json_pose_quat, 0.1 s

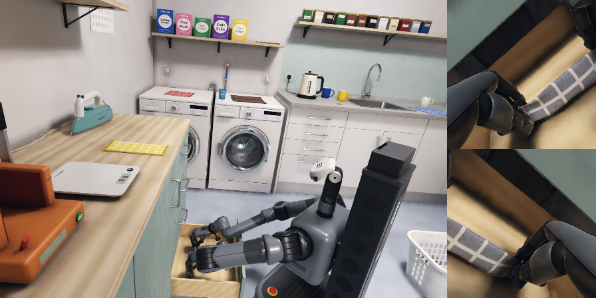R 675 137 172, 18 15 -97, 76 61 24, 2, tips 16 40 124, 24 57 126, 6 58 126, -13 48 121. L 549 257 171, 17 14 -97, -75 -62 -23, 1, tips 18 -45 123, 25 -65 124, 6 -60 126, -13 -55 120. Camera -252 971 1282, 63 -68 -36, -71 -70 9
{"right": {"position": [0.675, 0.137, 0.172], "rotation": [0.050, 0.428, 0.896, 0.108], "gripper": 0.002, "thumb": [0.016, 0.040, 0.124], "index": [0.024, 0.057, 0.126], "middle": [0.006, 0.058, 0.126], "ring": [-0.013, 0.048, 0.121]}, "left": {"position": [0.549, 0.257, 0.171], "rotation": [0.103, -0.899, 0.423, -0.049], "gripper": 0.001, "thumb": [0.018, -0.045, 0.123], "index": [0.025, -0.065, 0.124], "middle": [0.006, -0.060, 0.126], "ring": [-0.013, -0.055, 0.120]}}

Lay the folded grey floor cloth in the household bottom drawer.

{"right": {"position": [0.671, 0.133, 0.168], "rotation": [0.043, 0.429, 0.898, 0.094], "gripper": 0.000, "thumb": [0.019, 0.058, 0.117], "index": [0.023, 0.042, 0.121], "middle": [0.006, 0.050, 0.122]}, "left": {"position": [0.545, 0.253, 0.167], "rotation": [0.088, -0.900, 0.424, -0.044], "gripper": 0.000, "thumb": [0.019, -0.058, 0.117], "index": [0.025, -0.059, 0.123], "middle": [0.006, -0.052, 0.123]}}
